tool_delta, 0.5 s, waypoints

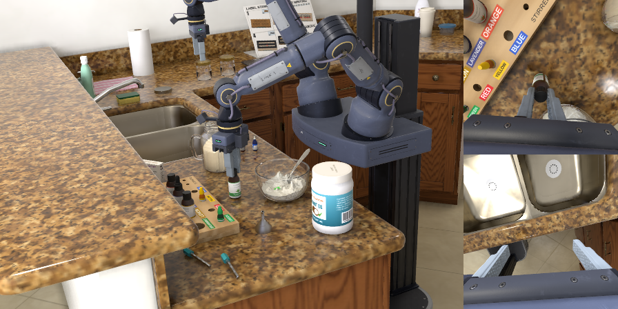R -162 492 2341, 0 100 0, -24 0 97, 110. L -43 649 1527, 0 100 1, 57 -1 82, 20. Base. Camera 732, -3 37 93, 100 7 0

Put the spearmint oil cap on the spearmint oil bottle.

R500500500 L500500505499500608480 B500500500
